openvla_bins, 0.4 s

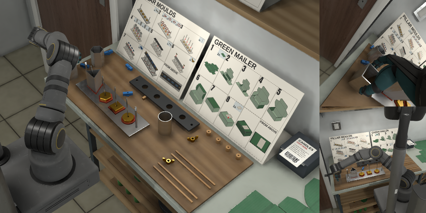R -377 -180 1955, 0 70 71, 83 -39 39, 62, tips 13 2 104, 20 76 105, 6 77 105. Base. Camera 1349, 1 -70 -71

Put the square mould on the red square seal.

128 128 128 128 128 128 143 128 133 128 128 122 128 128 123 128 128 128 128
